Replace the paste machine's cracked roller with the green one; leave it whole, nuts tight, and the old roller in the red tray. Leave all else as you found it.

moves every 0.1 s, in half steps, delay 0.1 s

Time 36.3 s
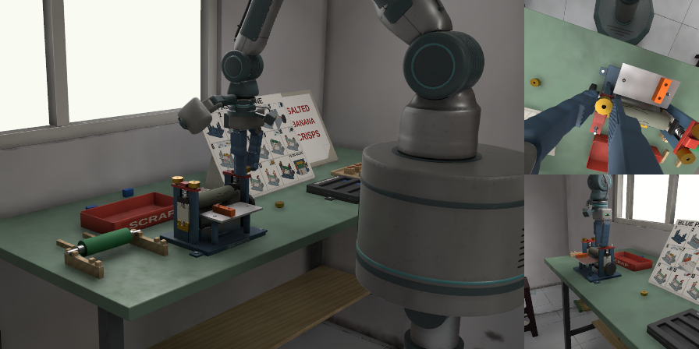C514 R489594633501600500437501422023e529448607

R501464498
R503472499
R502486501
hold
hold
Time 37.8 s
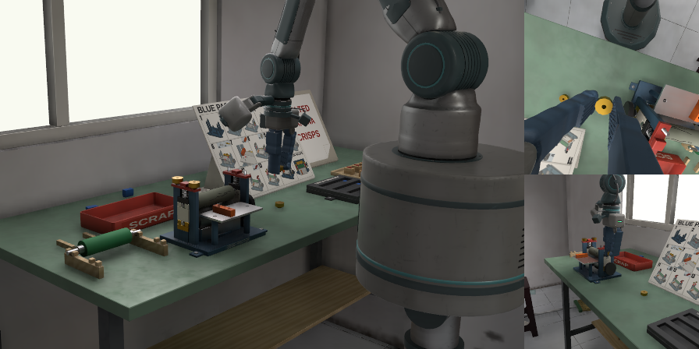C514 R511599653497600497436496423023e540448621

R559574552
R557576549499500502500
R556576546499500502500
R548572539499500502500
R538566532499500502500
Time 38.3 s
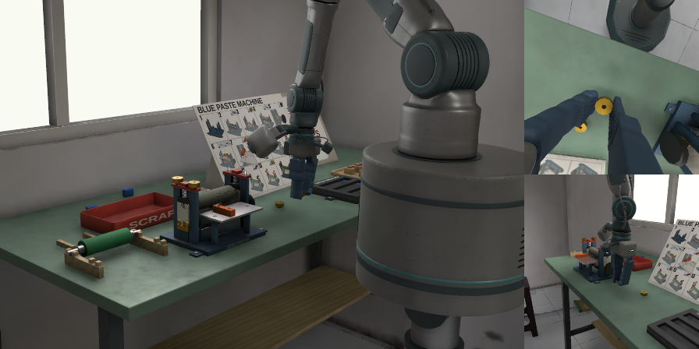C514 R526619666496600494437493423023e545464641

R521550518
R509536505
R501520498
R499510496500500500515
R499502497500500500509
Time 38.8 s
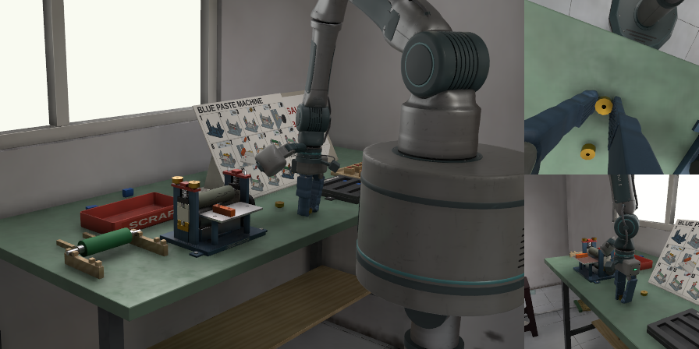C514 R529630670495600494437492423023e546475649

hold
hold
hold
hold
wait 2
R499480496
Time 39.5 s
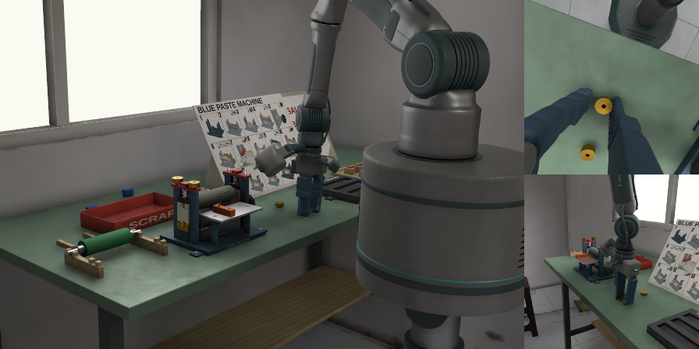C514 R529630670495600494437492423032e546476649

R494458492
R480432483502500501500
R468420470503500499500
R452416462503500497500
R440418454
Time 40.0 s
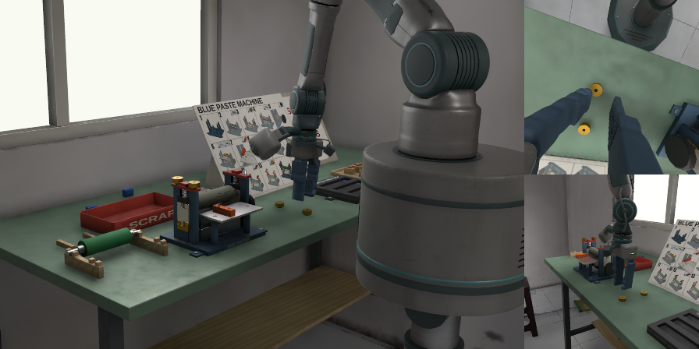C514 R524617666496600495437494423032e546465642

R433422448501500498500
R430424445503500499500
R428428444503500497500
R424432443503500497500
R421438441
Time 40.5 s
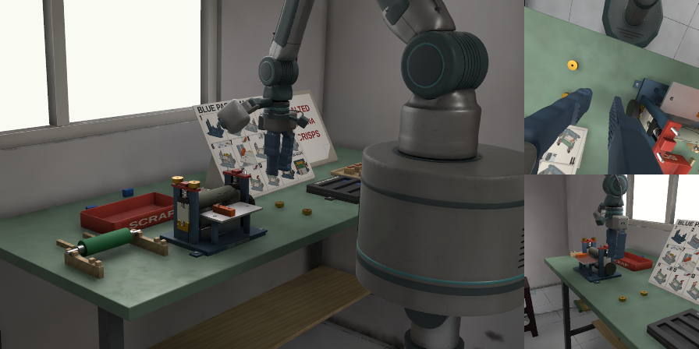C514 R506597653498600498437497423032e539450623

R419446439501500498500
R423466440501500498500
R429486446503500499500
R450512460
R470528475
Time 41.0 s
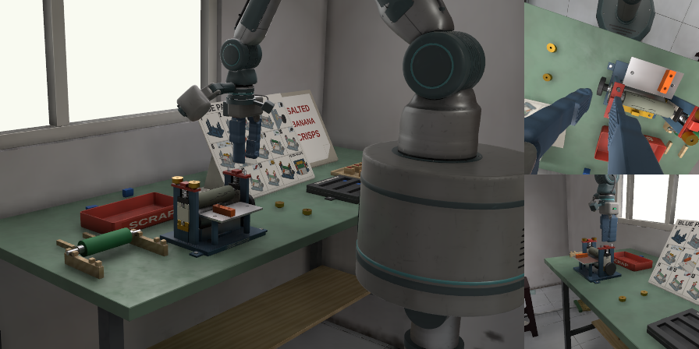C514 R486588639501600500436501423032e532446608

R491536490
R500532500
R503522503
R506512502
R504504501
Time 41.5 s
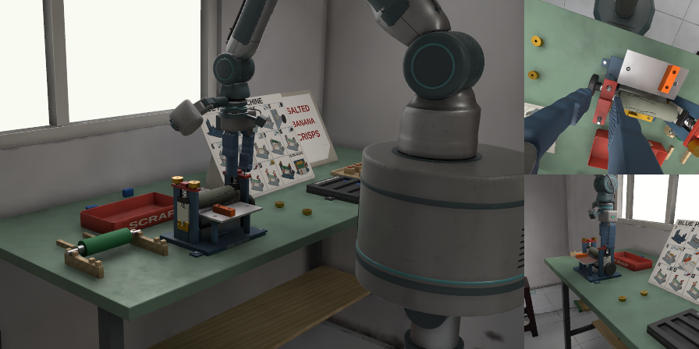C514 R484597637500600500436500423032e526451609

hold
hold
R501496498500500500480
hold
hold
hold
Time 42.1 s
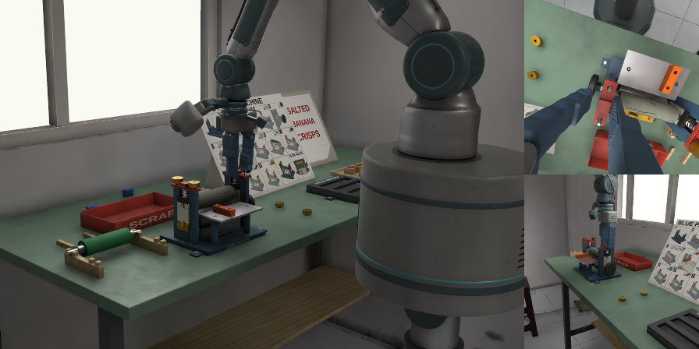C514 R484597637500600500436500423025e526452610

hold
hold
R503496499500500500493
R503484499500500500504
R503468499
R502460501
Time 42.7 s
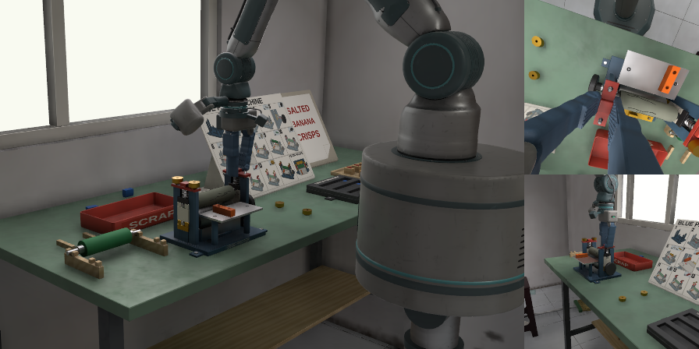C514 R484595637500600500436500423019e527451610

R503462499
R500476500
R501490498
hold
hold
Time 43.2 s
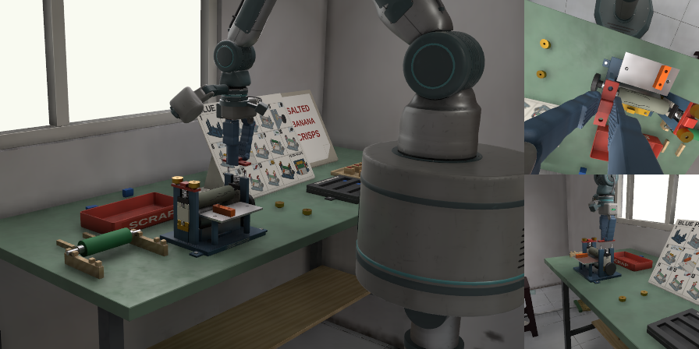C514 R484589637500600500436500423019e530447607

R510488514
R521480530499500502500
R536476555
R547480573497500501500
R551494585497500501500
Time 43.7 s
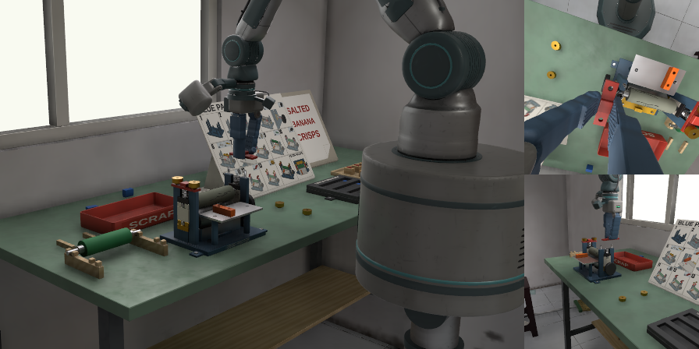C514 R489586645499600499436499423019e534446610

R553510588497500501500
R554530584499500502500
R553540581499500502500
R550550576499500502500
R547556573499500502500
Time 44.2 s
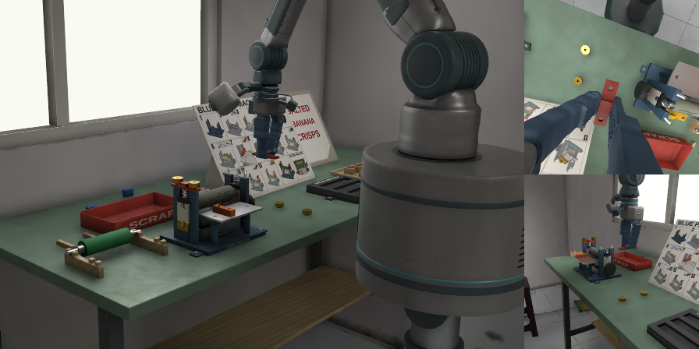C514 R502592668497600496437495423019e541451624

R544562570499500502500
R543564567499500502500
R543566567499500502500
R541568565499500502500
R541568565499500502500
